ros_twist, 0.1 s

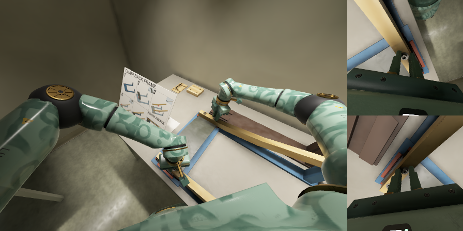R 510 -379 72, 0 1 -100, -100 4 0, 19. L 285 -61 67, -1 1 -100, 11 99 1, 19. Base. Head -14 49. Camera 130 -20 606, 64 -16 -75, -25 -97 0

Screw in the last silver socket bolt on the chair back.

right_twist: {linear: {x: 0.002, y: -0.005, z: 0.006}, angular: {x: 0.07, y: 0.05, z: 2.19}}
right_gripper: {position: 0.019}
left_twist: {linear: {x: -0.001, y: 0.000, z: 0.000}, angular: {x: 0.00, y: -0.08, z: 0.71}}
left_gripper: {position: 0.019}
cmd_vel: {linear: {x: 0.000, y: 0.000}, angular: {z: 0.00}}
head: {pan: 0.00, tilt: 0.00}
